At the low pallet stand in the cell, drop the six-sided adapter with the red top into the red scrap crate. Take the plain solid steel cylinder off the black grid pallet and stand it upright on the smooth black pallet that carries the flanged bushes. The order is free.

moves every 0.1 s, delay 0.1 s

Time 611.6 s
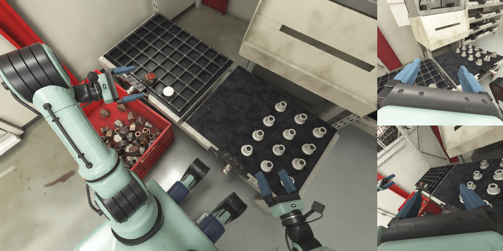C569 R571674272479522595591540511094e583586206 L457658352590520538531530410094e431581305

hold
L501503502499498500500
L503508505497495501500
L506515509494491502500
L509521514490487503500
L511526517488484504500
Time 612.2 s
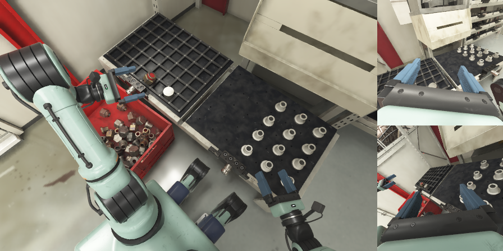C569 R571674272479522595591540511094e583586206 L458660353589521541535528410094e431581305

L511529519487482505497
L511531519486480505500
L511532518486480505500
L512532518486480505500
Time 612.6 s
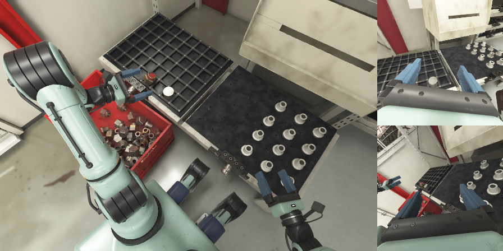C569 R571674272479522595591540511094e583586206 L461668359579531553550518415091e434581306

L512532518486480505500
L511532518486480505500
L511532517486480505500
L510532517486480505500
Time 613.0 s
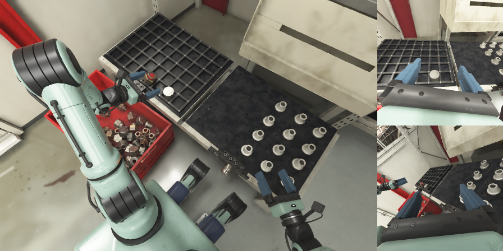C569 R571674272479522595591540511094e583586206 L465678365564544563567509426091e437581308

L510532516486480505497
L510532516486480505500
L511532516486480504500
L511532516485480504500
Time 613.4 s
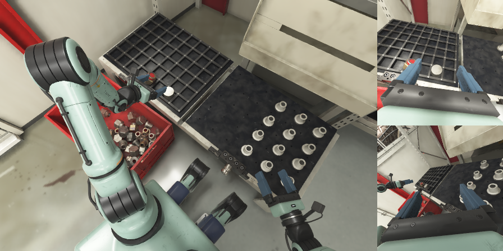C569 R571674272479522595591540511094e583586206 L468688370547557568581503441088e440583311

L511532515485480504500
L510529513487482504500
L508524510489485504500e523509512
L507521507490488503497e534507511
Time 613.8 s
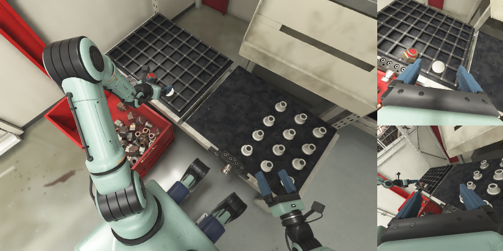C569 R571674272479522595591540511094e583586206 L472699375530569566591499459088e445587316

L506518507492489503500e548505509
L507518508492489503500e561508508
L507518510492487503500e568510505
L507518511492487504500e564513503
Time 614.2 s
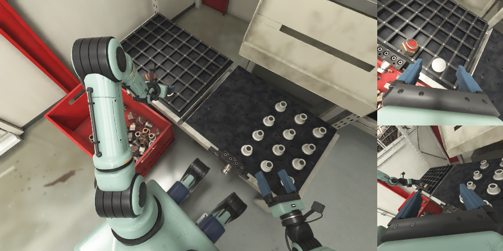C569 R571674272479522595591540511094e583586206 L474705377520576562596498472085e458589319

L507515510493488503500e553514501
L505511508494491503500e537512500
L503507505
hold
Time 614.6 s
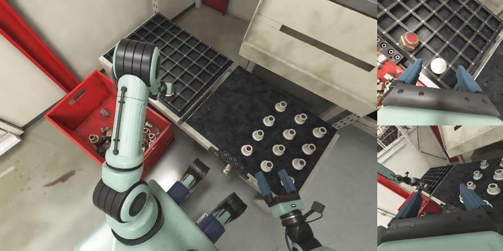C569 R571674272479522595591540511094e583586206 L476711380510582557599499485085e475593320

hold
hold
hold
L500511501
L500523502e512521509
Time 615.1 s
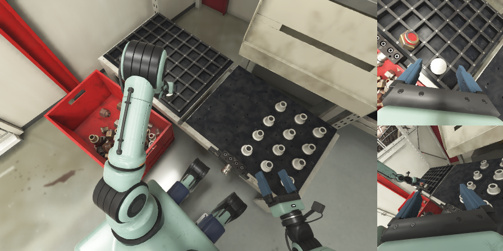C569 R571674272479522595591540511094e583586206 L476712381507583556599500487085e478594320

L500534504e521533512
L499538505e525539512
L500536506e524539510
L500532507e522535507
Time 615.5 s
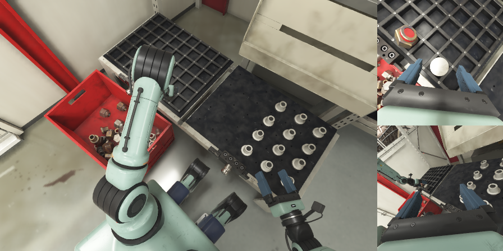C569 R571674272479522595591540511094e583586206 L476720382507583556599500487085e482602323

L501526507e518531505
L501521506e512525504
L501514504e508516502
hold
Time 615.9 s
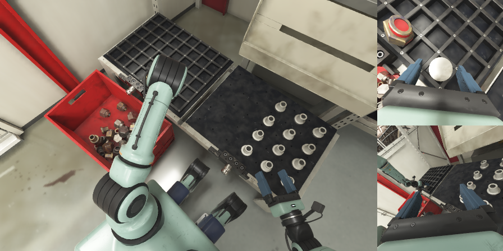C569 R571674272479522595591540511094e583586206 L476729384507583556599500487085e488613325

hold
hold
hold
L500500500500500500460
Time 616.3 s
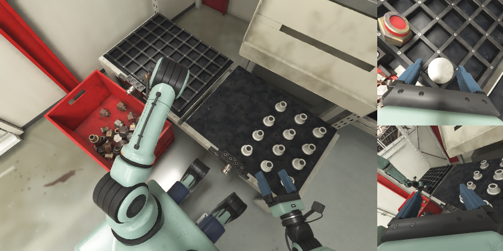C569 R571674272479522595591540511094e583586206 L476731385508583556599500487085e489615325

L500500500500500500460
L500500500500500500460
L499500500500500500490
L499500500500500500490
L499500500500500500490
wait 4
L499493500
L499485500
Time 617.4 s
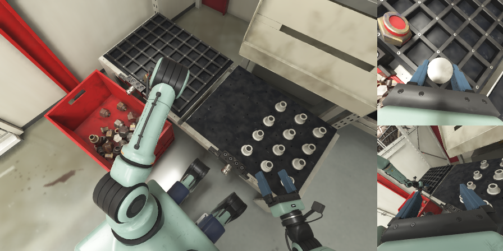C569 R571674272479522595591540511094e583586206 L477731385508583556599500486055e489615325

L499476501
L500468501
L500467501
L500470501
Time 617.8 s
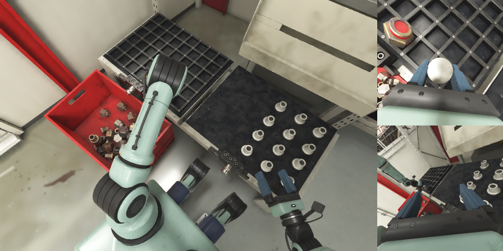C569 R571674272479522595591540511094e583586206 L476726384508583555599500486055e488610324

L501477500
hold
L501492499
hold
